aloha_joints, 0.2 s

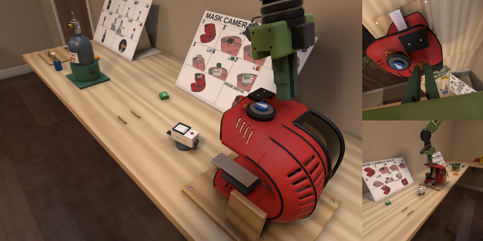R joints 12 38 99 -26 51 -56, 810 -246 232, -16 -31 -94, 88 -48 1, 11. Torso joints 655. Camera 382 -217 462, 74 32 -59, 40 -92 1
[0.214, 0.668, 1.736, -0.446, 0.889, -0.971, 0.10, 0.655]

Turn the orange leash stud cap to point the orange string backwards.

[0.172, 0.689, 1.717, -0.581, 0.984, -0.858, 0.00, 0.655]
